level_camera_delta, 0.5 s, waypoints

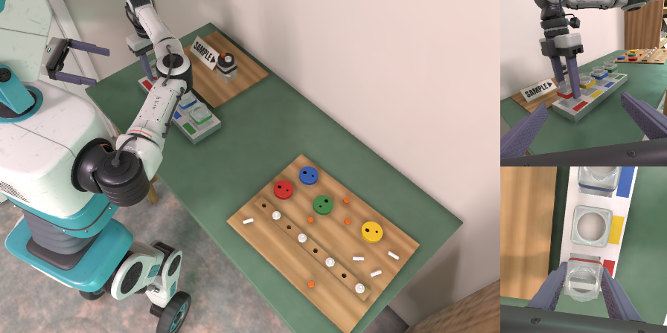R -312 931 971, 0 100 0, -77 0 -64, 55. L -489 878 941, 97 21 -10, -10 0 -100, 128. Base. Camera 996, 0 84 54, 100 0 0

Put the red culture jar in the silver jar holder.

R500505500500500500519 L500500500 B500500500
